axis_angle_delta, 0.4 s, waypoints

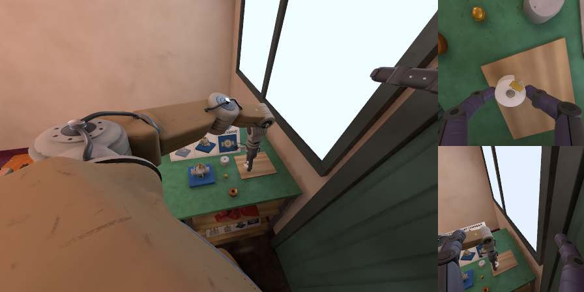R 386 9 594, 74 62 -27, 60 -79 -16, 126, tips 0 -74 146, 0 74 147. L 498 318 63, 0 1 -100, 72 69 0, 37, tips 0 26 146, 0 -27 146. Base. Head 49 45. Camera 73 61 668, 47 54 -70, 75 -66 0

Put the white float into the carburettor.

right position: 0.0 0.2 0.0; rotation: -0.38 -0.87 -0.31 0.1
left position: -5.3 3.5 6.6; rotation: -0.01 0.02 -1.00 31.4; gripper: 2.2; thumb: 0.0 -1.2 -0.4; index: 0.0 1.9 -0.6
base: 0.0 0.0 0.0
head: -0.1 0.0
